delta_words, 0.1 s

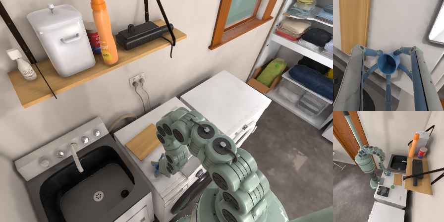R -14 1137 480, -27 90 34, 0 35 -94, 61, tips 0 -37 192, 32 -11 192, 22 31 192, -20 28 192, -35 -12 192. Camera 2060, 2 77 63, 100 -3 0

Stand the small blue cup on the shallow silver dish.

R down 1 close 17t500507498i494502498m495493498r503495498l509503498
